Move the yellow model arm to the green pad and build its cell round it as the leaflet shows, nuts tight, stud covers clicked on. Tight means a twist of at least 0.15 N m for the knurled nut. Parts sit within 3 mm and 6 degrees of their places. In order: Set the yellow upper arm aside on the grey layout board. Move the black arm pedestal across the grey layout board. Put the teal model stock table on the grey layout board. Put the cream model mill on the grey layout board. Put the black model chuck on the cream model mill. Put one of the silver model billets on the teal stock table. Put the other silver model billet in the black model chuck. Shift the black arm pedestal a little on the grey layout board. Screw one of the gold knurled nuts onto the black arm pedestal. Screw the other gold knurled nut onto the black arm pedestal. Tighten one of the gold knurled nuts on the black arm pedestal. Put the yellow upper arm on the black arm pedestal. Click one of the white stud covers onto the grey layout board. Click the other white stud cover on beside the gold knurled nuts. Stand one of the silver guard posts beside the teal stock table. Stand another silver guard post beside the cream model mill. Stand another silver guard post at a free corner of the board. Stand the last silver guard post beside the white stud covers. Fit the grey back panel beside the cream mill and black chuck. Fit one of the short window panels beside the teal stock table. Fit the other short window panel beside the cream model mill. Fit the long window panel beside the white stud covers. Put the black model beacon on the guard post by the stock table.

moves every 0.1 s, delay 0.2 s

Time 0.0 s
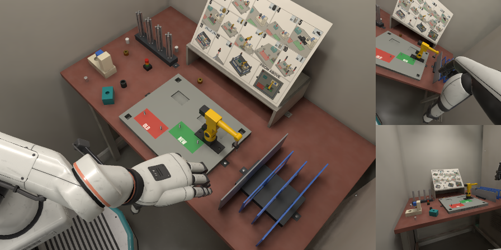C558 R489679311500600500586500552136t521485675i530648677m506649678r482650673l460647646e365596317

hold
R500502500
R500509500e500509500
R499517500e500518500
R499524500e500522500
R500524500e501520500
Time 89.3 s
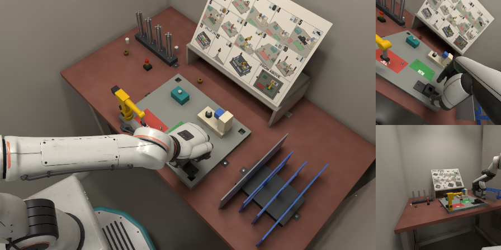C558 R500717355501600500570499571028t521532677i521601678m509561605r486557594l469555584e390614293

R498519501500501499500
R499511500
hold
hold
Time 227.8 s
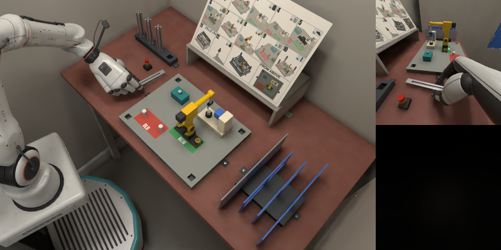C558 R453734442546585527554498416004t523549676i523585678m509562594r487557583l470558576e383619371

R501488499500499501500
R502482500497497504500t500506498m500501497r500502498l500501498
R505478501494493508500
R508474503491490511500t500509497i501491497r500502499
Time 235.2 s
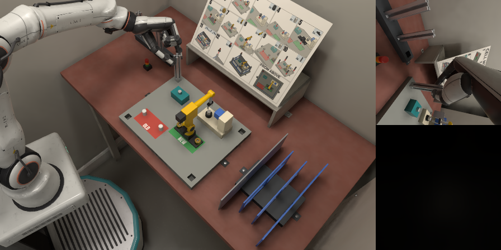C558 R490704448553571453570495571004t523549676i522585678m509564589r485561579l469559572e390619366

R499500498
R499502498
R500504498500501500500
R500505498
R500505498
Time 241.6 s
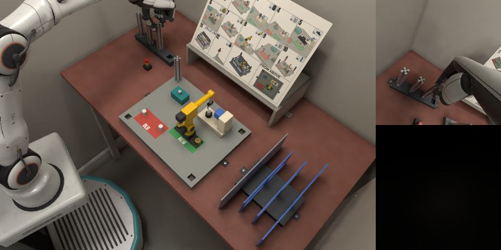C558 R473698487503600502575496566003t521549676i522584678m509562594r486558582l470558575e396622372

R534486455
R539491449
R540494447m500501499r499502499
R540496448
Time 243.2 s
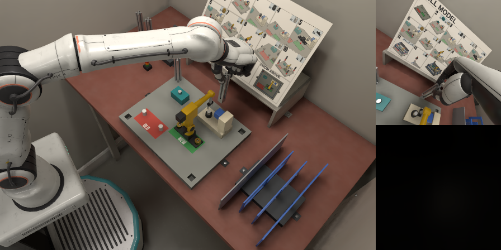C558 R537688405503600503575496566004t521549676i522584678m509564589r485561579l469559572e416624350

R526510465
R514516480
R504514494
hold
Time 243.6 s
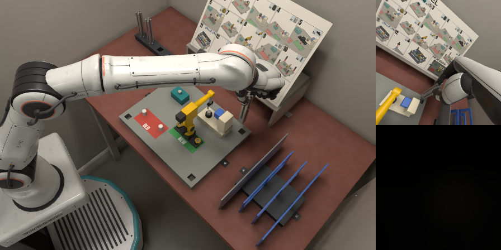C558 R551692387502600503575497566004t521549676i522584678m509564589r485561579l469559572e426629347

R498499500
hold
hold
hold
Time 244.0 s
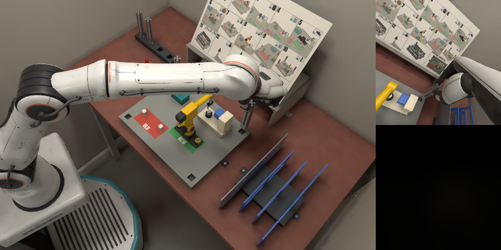C558 R551694387502600503575496566004t521549676i522584678m509564589r485561579l469559572e425629347

R499499500
R498499501
hold
R499499501
hold
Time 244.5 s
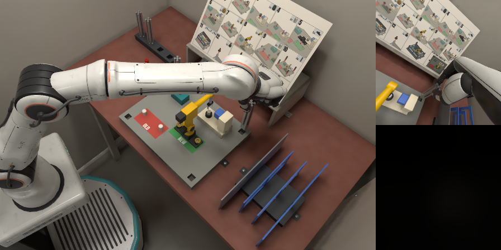C558 R551694387503600502575497566004t521549676i522584678m509564589r485561579l469559572e425629347

hold
hold
hold
hold
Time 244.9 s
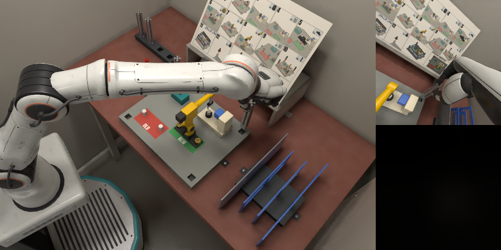C558 R551694388503600502575497566004t521549676i522584678m509564589r485561579l469559572e425629347

R495498496501499499500
R492498492501498498500
R494498493
hold
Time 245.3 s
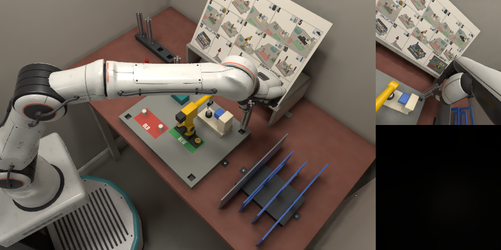C558 R550694386504600503574495567004t521549676i522584678m509564589r485561579l469559572e423627346

R499499500500500500500
R499499500
hold
hold
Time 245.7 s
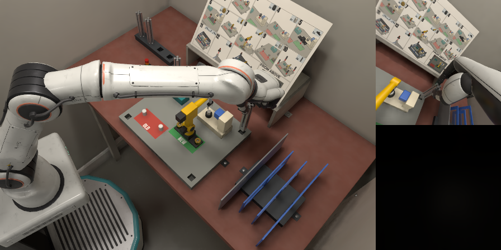C558 R550694385505600503574494567004t521549676i522584678m509564589r485561579l469559572e423627345

hold
R499498500
hold
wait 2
R499504490509500501500
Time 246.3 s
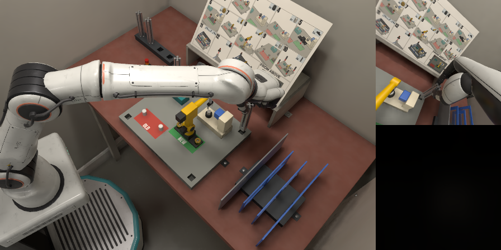C558 R550694385504600503574494567004t521549676i522584678m509564589r485561579l469559572e423627346

R499509479519500502500
R501513472523500503500
R501512475522500502500
R500510485514500501500
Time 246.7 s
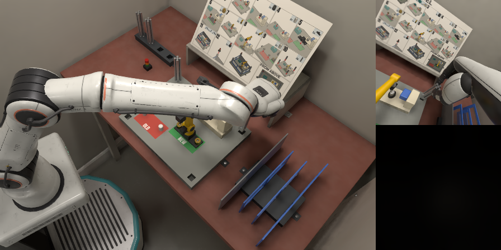C558 R550697380502597524574482565004t521549676i522584678m509564589r485561579l469559572e425628340

R499505494
R499501499
R499499497
R499498496498500500500
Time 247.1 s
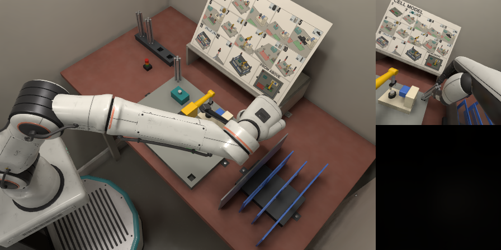C558 R550700376501593536574475562004t521549676i522584678m509564589r485561579l469559572e427630336

R499498499496500500500
R499498508491500499500
R498498516486500498500
R498499521484500498500
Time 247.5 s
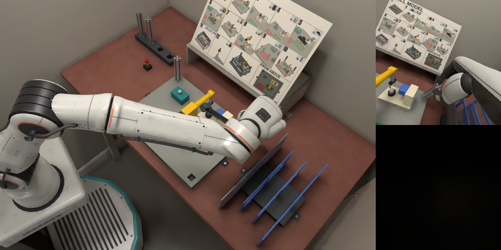C558 R550700376502595530574479564004t521549676i522584678m509564589r485561579l469559572e426629338

R498500520484501498500
R498503517487501498500
R497505514490500499500
R498509508494499500500
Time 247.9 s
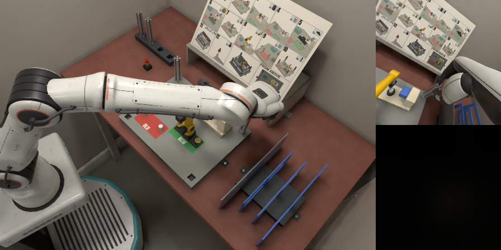C558 R550700384504600507575492566003t521550676i522584678m509564589r485561579l469559572e424627344

R498512503
R498515500499500500500
R498517499
hold
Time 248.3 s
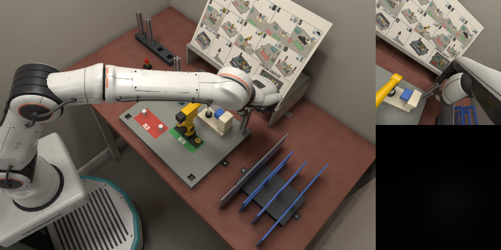C558 R550701386505600503574494567003t521550676i522585678m509564589r485561579l469559572e423627346

hold
hold
hold
R499500499
R499495499500501502500
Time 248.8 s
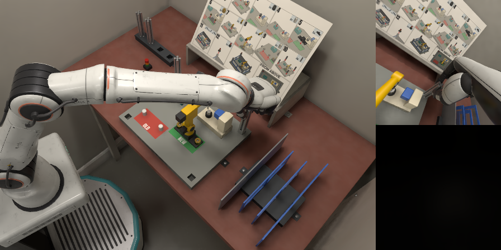C558 R550703386505600503574494567003t521550676i522584678m509564589r485561579l469559572e423628346

R499490499
R499486499499501501500
R499489500
R499496500
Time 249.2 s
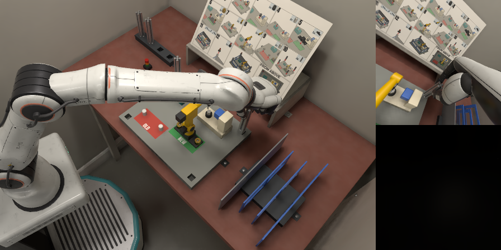C558 R550701386503600503575496566003t521550676i522584678m509564589r485561579l469559572e424628346

hold
hold
hold
hold
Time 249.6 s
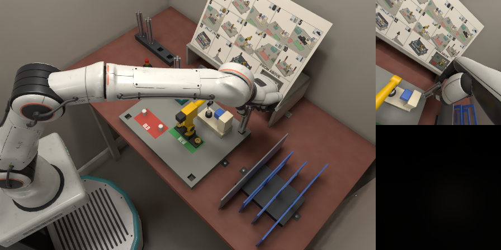C558 R550699386503600502575497566003t521550676i522584678m509564589r485561579l469559572e424628346

hold
R498500509493498497500
R497502518485497495500
R497505525480498496500
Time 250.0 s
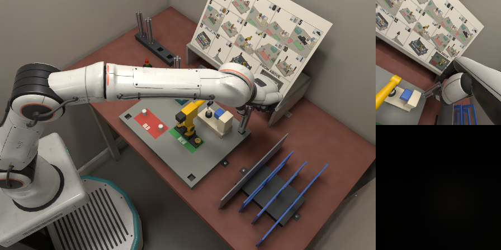C558 R550699386504600499575498567003t521550676i522584678m509564589r485561579l469559572e424628347

R498508522480499497500
R499507513487499498500
R499504505
R499501501
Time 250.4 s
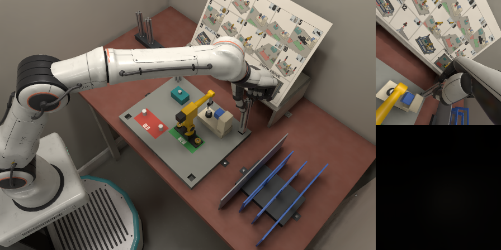C558 R550702393508597475574511567003t521550676i522584678m509564589r485561579l469559572e424629355

R498500503
R498499503502500500500
R498499500504500500500
R499498492509500500500
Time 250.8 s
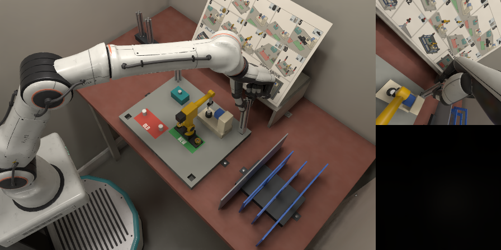C558 R549703395509596474573511567003t521550676i522584678m509564589r485561579l469559572e424629355

R499498486513500501500
R500499481516501502500
R500500480516501502500
R500501482513500501500
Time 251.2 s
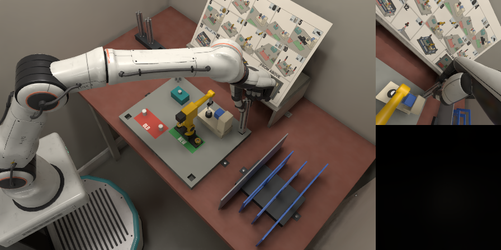C558 R549703392508599487573503568003t521550676i522584678m509564589r485561579l469559572e423627350

R500503487510500501500
R500502493
R500500497502500500500
hold
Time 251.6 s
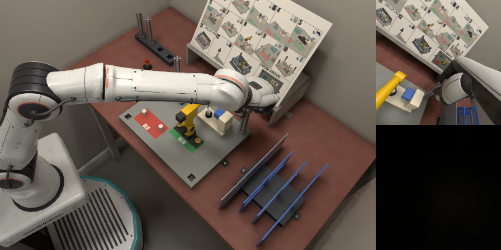C558 R549704386506600505573492567003t521550676i522584678m509564589r485561579l469559572e423627345

hold
R498499500
R498501500
R499503500
R499505499
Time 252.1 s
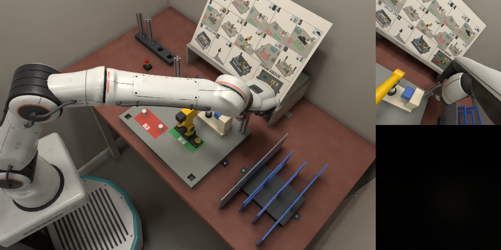C558 R549704386506600506573492567003t521550676i522584678m509564589r485561579l469559572e423627345

R499505499
R499505499500501500500
R498504499
hold
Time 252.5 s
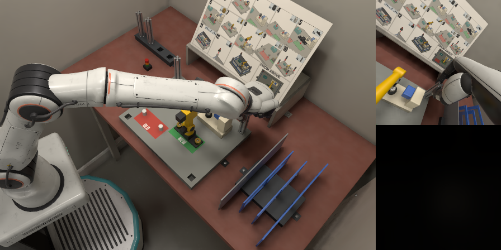C558 R550707386506600506573492567003t521550676i522584678m509564589r485561579l469559572e423627345

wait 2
Rt501512497i502487496
Rt500504499i500496499
Rt500499500i500501500
Rt500499500i500502500
R499499500t500498500i500502500
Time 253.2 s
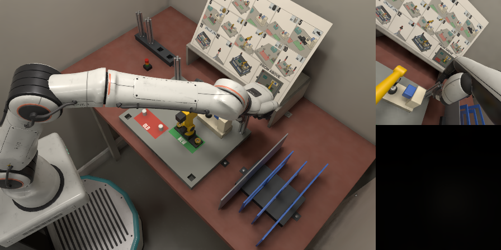C558 R549708386506600505574492567005t521549676i522586679m509564589r485561579l469559572e423627345

Rt501498500i500502500
R499497499t500493500i499506500m500500503r500499502l500499502
R499494499m500498506r500497505l501498505
R500482500t500495500m499498511r500497509l501496506
R498470503m499499506r500499506l501498507
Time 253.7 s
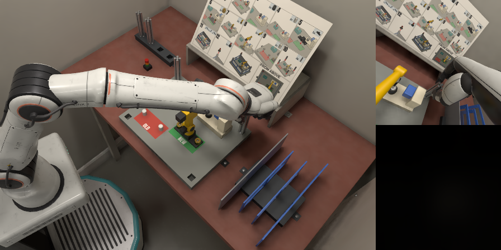C558 R549707386506600505574492567012t521544676i522590679m510564591r485561581l469559573e423627345

R486462516r500499504
R473463531499500501500m500500503r500500503l500501504
R464472543m500500503r500500503l501500502
R459480550m500500503r500500503l501500502
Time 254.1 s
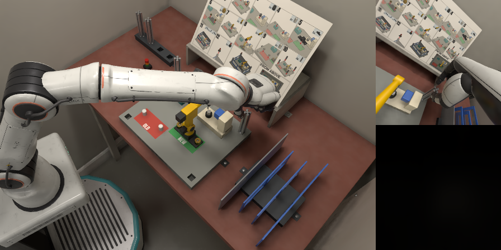C558 R544693392506600505574492567016t521541676i521594679m509562599r486558589l469556581e417624347

R458486551m500500503r500500503l501500502
R457488552m500500503l500500502
R458490550499500501500m500500503r500499502l500499502
R457490551m500500503
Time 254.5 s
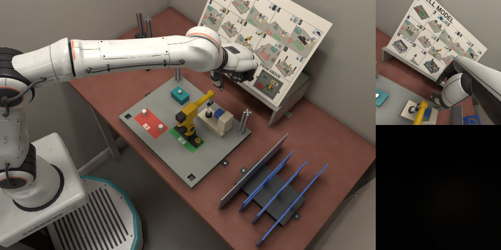C558 R529687412506600505574493567016t521541676i521594679m509562602r486558592l470556584e405619350

R459491550
R458493550
R457494552500500501500
R458496551
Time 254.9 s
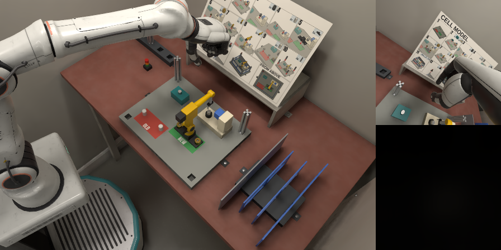C558 R511683434505600503575494566016t521541676i521594679m509561605r486557594l469555585e397617353

R458498551
R457500551
R457502551500500501500
R458504550
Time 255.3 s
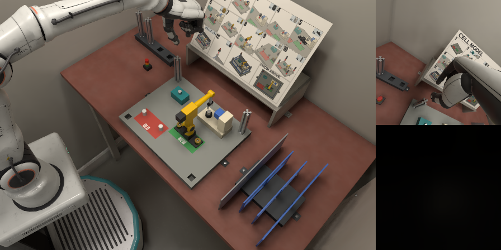C558 R493682457505600503575495566016t521541676i521594679m509562605r486557594l469555585e393617358

R458505551
R459506549
R462509546
R467513539
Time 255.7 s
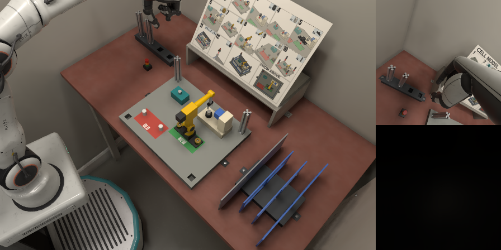C558 R472685482504600502575496566016t521541676i521594679m509562605r486557594l469555585e393620368

R479517524
R490518509
R498512501
hold
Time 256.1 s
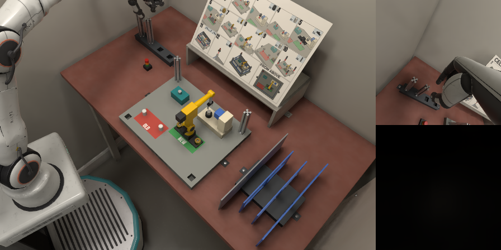C558 R463691495504600502575496566016t521541676i521594679m509562605r486557594l469555585e393622375

R500498498500500500500
hold
hold
hold
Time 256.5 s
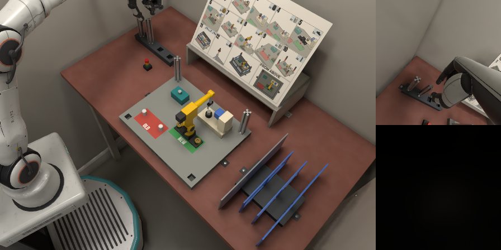C558 R462693495504600502575496566016t521541676i521594679m509562605r486557594l469555585e393622375

hold
R500498498
R501498497
hold
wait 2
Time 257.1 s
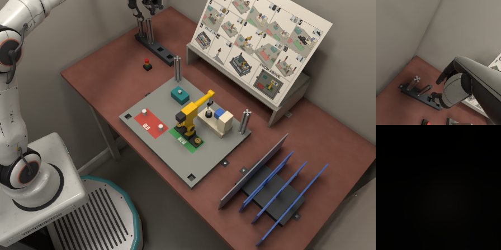C558 R463693494504600502575496566016t521541676i521594679m509562605r486557594l469555585e393622375

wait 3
R499505504500500501500
R499512509500501501500
R499519510500501501500
R499520506
R500517501
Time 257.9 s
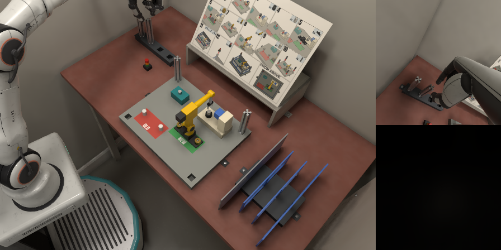C558 R463697497503600502576497565016t521541676i521594679m509562605r486557594l469555585e394624378

R500514499
R500507499
hold
hold
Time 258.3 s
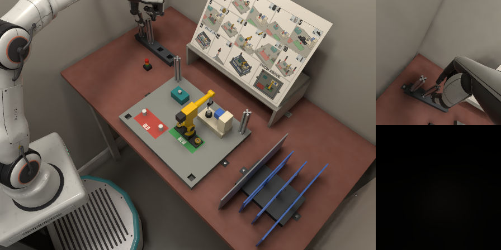C558 R463705499502600502576497565016t521541676i521594679m509562605r486557594l469555585e395625380

Rt500502500i500495499
Rt500507500i501489499
Rt500511501i501487500
Rt500510500i501495500
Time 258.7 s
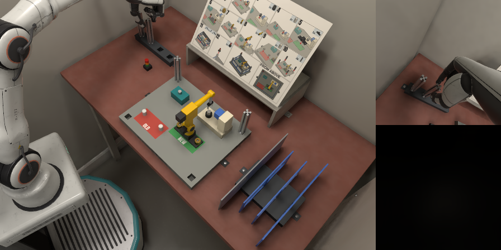C558 R463705499502600502576497565011t521543676i522589678m509562605r486557594l469555585e395625380

Rt500499500
Rt501504498i502492497m500500498r500500498l501501498
Rt501511496i502484495m500499495r500500496l501501496
Rt502518494i503481493r500500496
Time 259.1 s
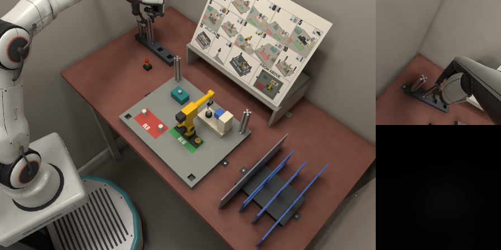C558 R463705499502600502576497565005t521546677i523584678m509562605r486557593l469555585e395625380

Ri502483494m500500495r500500496l501501496
Rt502519494i503482494m500500495r500500496l501501496
Rr500501496
Rm500500496r500501496l500501497
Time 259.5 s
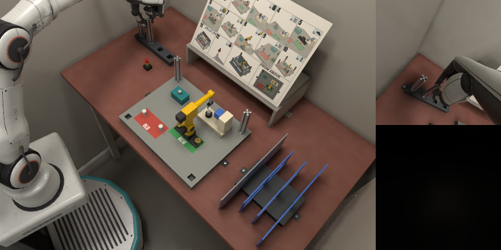C558 R463705499502600502576497565003t522548676i522582678m509562599r486557588l470557579e395625380

R500496498m500500496r500501496l500501497
R500489498
R500481498m500500496r500501496l500501497
R499476496m500500496l500501497
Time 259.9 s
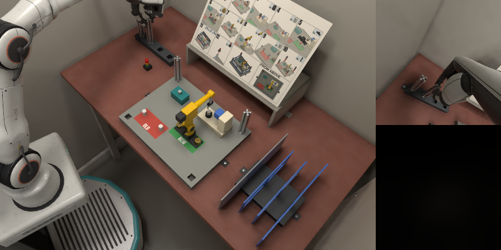C558 R463702499502600502576497565003t522547676i523582678m509562594r486558583l469558575e395625379

R499475489
R497477470m500501497r499502498
R496481451
R495486438
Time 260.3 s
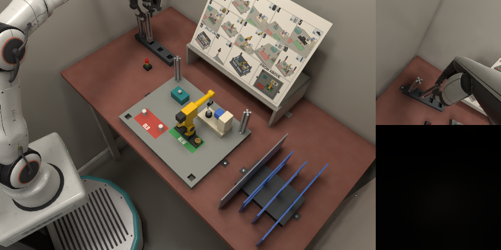C558 R462694493502600502576497565003t522547676i523582678m510562590r486559580l469559573e392622373

R495492433
R494495433
R495495433
R498495431
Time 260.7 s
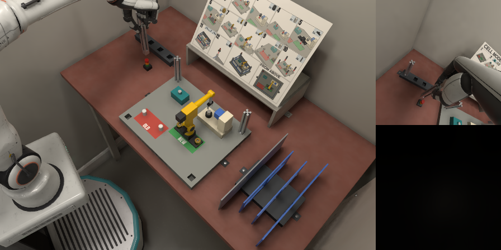C558 R460690466503600503576495565004t522547676i523582678m510563589r485560580l469559573e382614350

R500495431
R503495433
R506495432
R511495432
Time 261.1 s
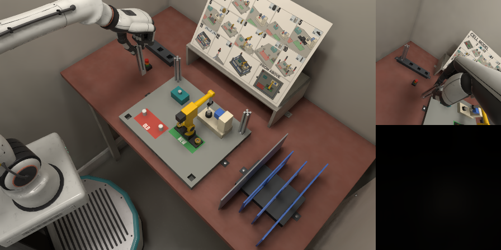C558 R459688437503600504576495565004t522547676i523582678m510563589r485560580l469559573e368614331

R514495434498500501500
R519496434
R523496436
R527495437
